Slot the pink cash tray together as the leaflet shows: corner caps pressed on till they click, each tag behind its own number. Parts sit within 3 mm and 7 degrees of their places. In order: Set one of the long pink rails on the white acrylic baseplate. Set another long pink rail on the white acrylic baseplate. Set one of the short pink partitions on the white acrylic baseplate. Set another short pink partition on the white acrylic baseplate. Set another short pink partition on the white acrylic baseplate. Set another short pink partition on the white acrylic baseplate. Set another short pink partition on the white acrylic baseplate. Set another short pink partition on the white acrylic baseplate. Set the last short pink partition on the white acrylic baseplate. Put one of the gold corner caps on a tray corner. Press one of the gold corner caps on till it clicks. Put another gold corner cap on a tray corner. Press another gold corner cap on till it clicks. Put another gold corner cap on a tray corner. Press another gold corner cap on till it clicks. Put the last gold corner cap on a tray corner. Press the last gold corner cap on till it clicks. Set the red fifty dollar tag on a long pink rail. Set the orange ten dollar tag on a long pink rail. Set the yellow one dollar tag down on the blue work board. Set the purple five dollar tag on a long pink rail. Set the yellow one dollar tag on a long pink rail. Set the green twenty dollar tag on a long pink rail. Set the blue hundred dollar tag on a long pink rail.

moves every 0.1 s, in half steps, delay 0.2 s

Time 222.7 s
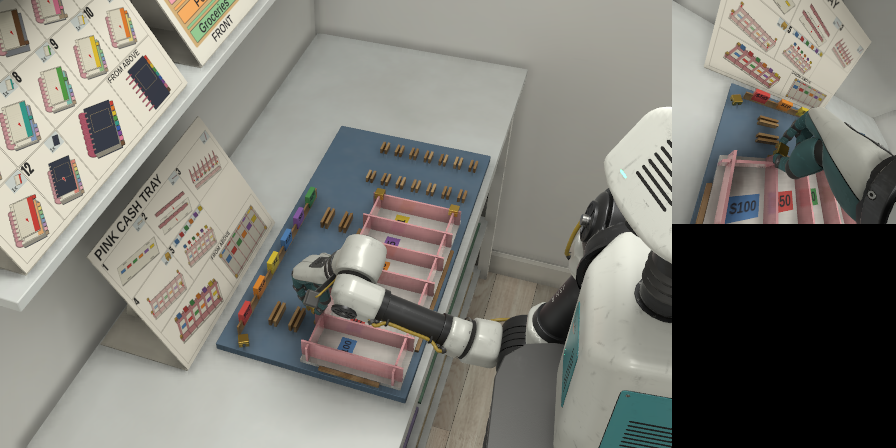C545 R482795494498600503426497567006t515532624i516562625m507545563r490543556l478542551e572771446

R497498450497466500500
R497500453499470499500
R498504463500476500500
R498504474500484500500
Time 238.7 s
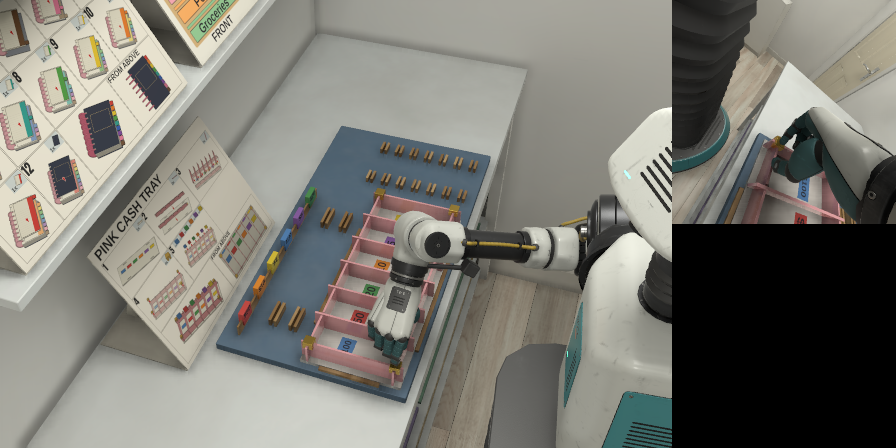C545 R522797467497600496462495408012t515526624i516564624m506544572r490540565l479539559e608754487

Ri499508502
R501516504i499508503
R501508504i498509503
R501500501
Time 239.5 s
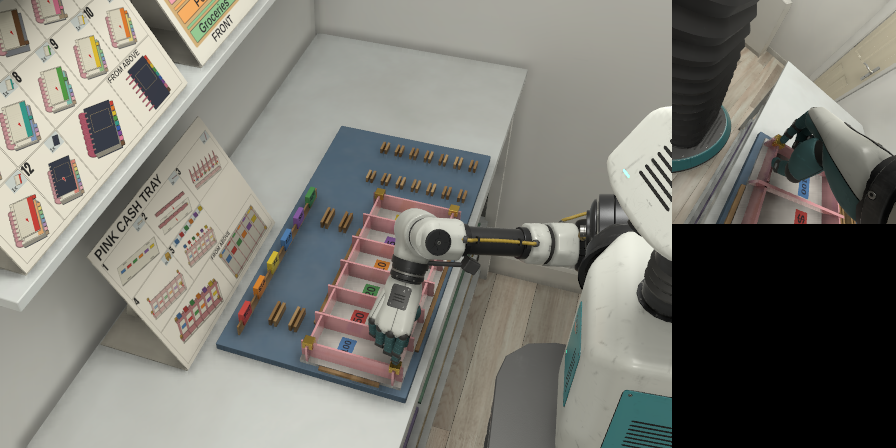C545 R522796468498600496461496408016t515526624i514571627m507544574r490540566l478539559e608753489

R459498515501526501500i500498499
R447498520500532500500
R443498521500534500500
R440498521500534500500
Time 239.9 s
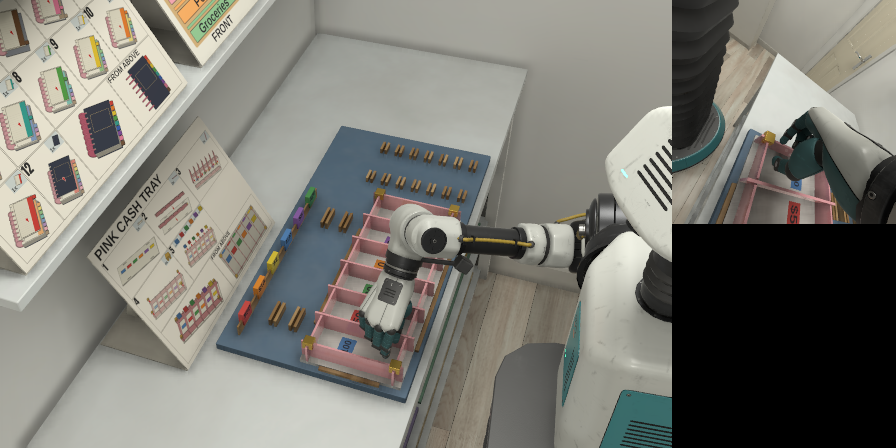C545 R518795469498600497453497412011t515529624i515566626m507544574r490540566l478539559e605754487

R441498523503536500500
R441496523503536500500
R443496521501536501500
R443498521501536501500
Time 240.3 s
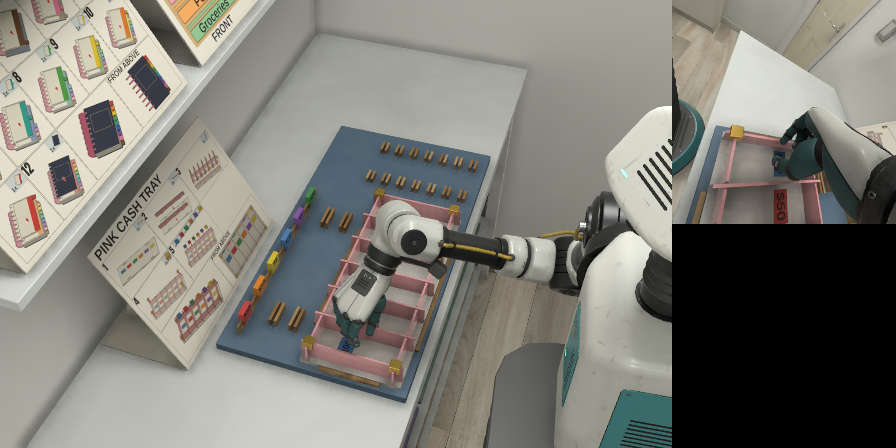C545 R506795475498600497433496426010t515529624i515565625m507544574r490540566l478539559e597760481

R441498523501536499500
R441498523501536499500
R441498523501536501500
R443496521501536501500
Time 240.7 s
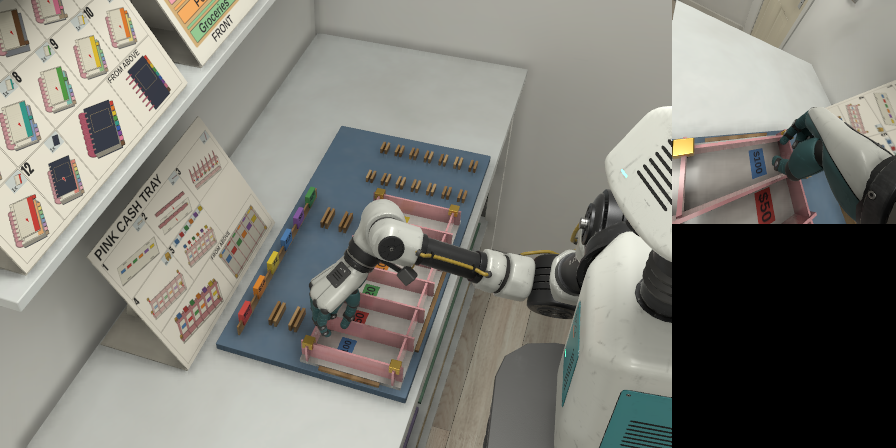C545 R493795480497600498415497447010t515529624i515565625m507544574r490540566l478539559e587764474

R443496521503536500500
R443496521503534500500
R441498523501536501500
R441498523501536501500
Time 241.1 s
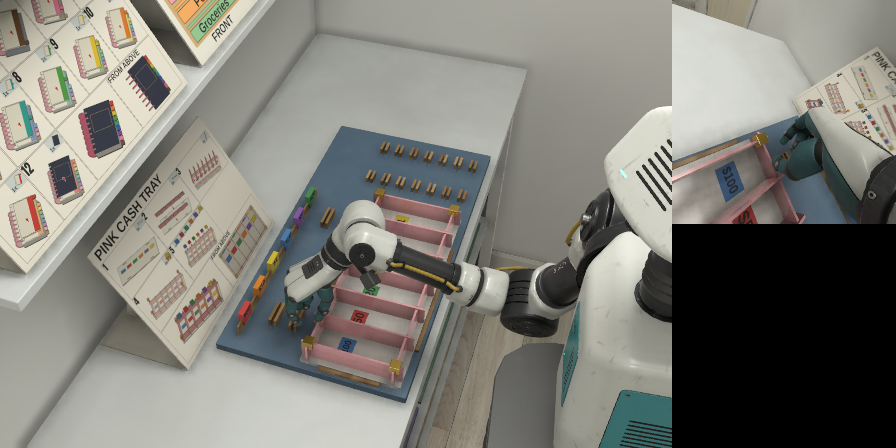C545 R479795486498600499403497474010t515529624i515565625m507544574r490540566l478539559e575766467

R444496523503536500500
R444496523503536500500
R443496521503536500500
R443498521501536501500
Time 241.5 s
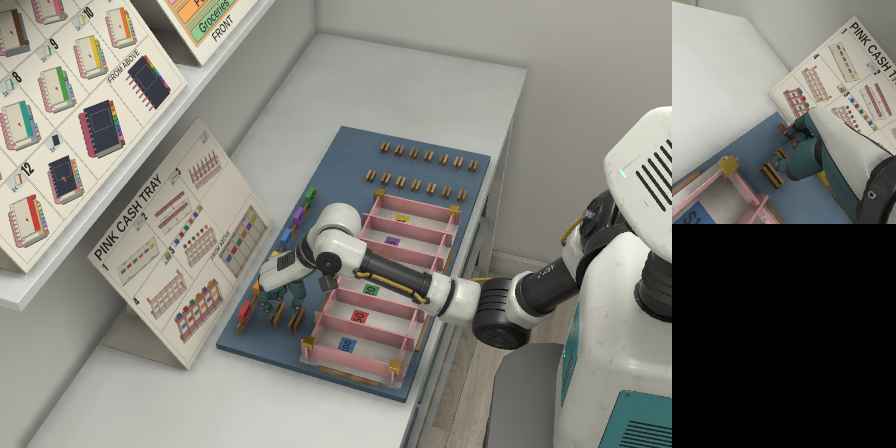C545 R467795491497600500400497500010t515529624i515565625m507544574r490540566l478539559e563765461

R446500521501534501500
R453504520503530500500
R467508515503522500500
R480510508501514501500
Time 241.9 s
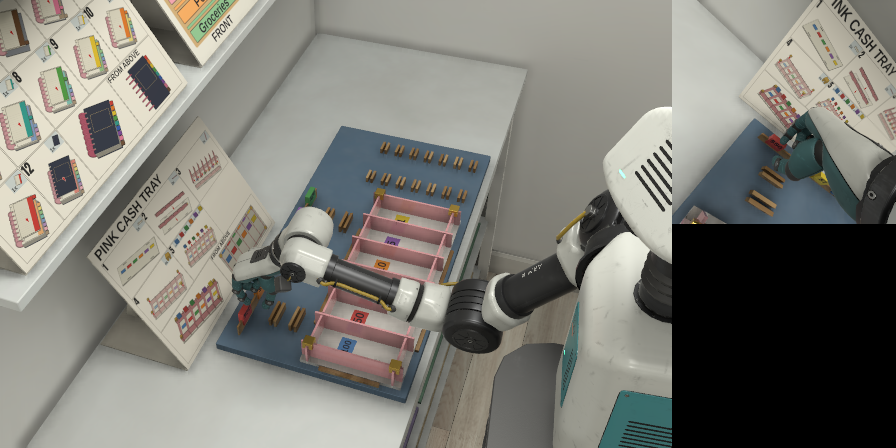C545 R454795496498600500404498526010t515529624i515565625m507544574r490540566l478539559e550760457

R491506503501508501500
hold
hold
hold
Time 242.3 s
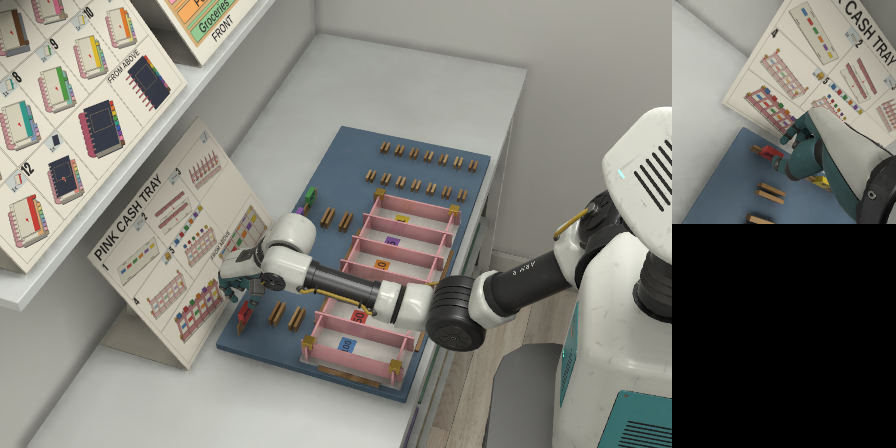C545 R449798499498600501407497538010t515529624i515565625m507544574r490540566l478539559e544756455

R503496497
R503500497
R506510497
R506520497499500499500
R503524497
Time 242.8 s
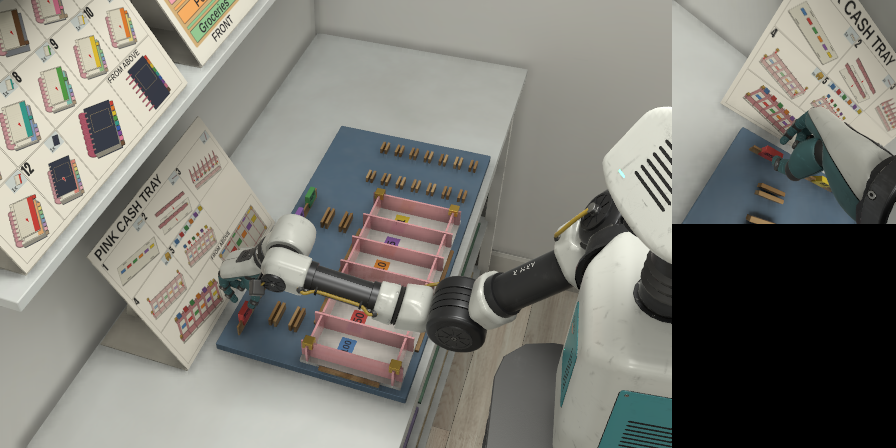C545 R449798499498600502407497538010t515529624i515565625m507544574r490540566l478539559e544757455

R501518499
hold
R503500497
Rt500501500i500498500
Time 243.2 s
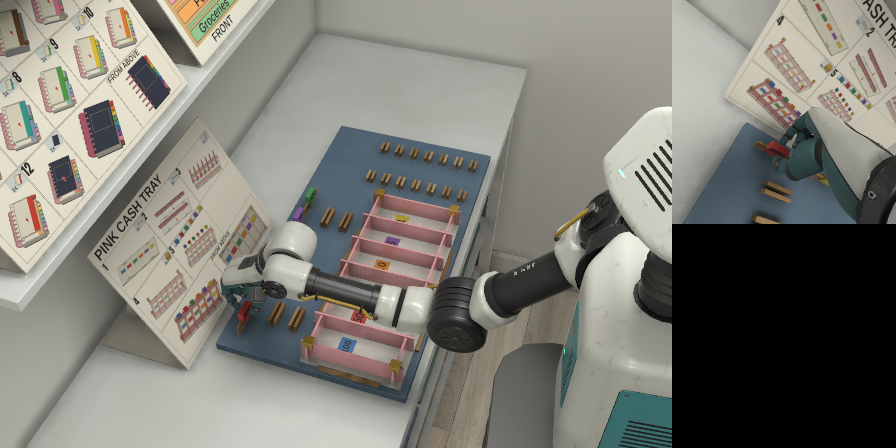C545 R449803499498600501407498538010t515529624i515565625m507544574r490540566l478539559e545757455

Rt500504500i500496500
Ri501496500
Rt500504500i501495500
Rt500504500i501495500
